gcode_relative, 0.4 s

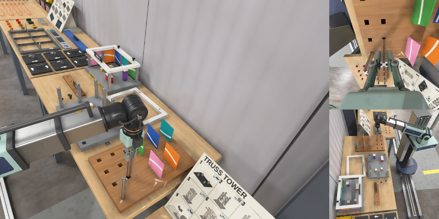R -198 -582 139, 0 0 -100, -20 -98 0, 15. Base. Camera -575 -186 805, 44 -66 -61, -75 -64 15

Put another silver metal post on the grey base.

G91 G1 X70.4 Y-51.6 Z8.1 A0.0 B0.0 C0.0 S8.4
